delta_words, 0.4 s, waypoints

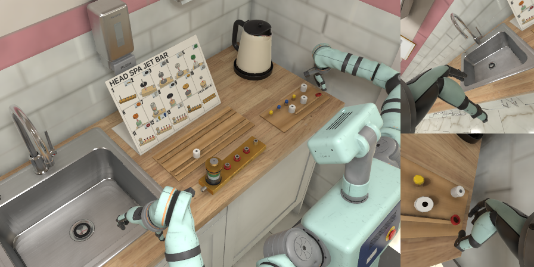R 494 1073 1248, 32 89 -32, -3 35 94, 22, tips 13 15 91, 14 63 91, 5 36 62. L -147 846 470, -1 100 0, 93 1 -38, 81, tips 13 10 103, 18 -89 104, 3 -90 105. Base. Camera 1118, -1 73 68, 100 1 0

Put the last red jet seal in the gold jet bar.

R left 3 down 37 near 2 tipaway 0 close 1t500501500i499499500m500500500 L right 0 B500500500
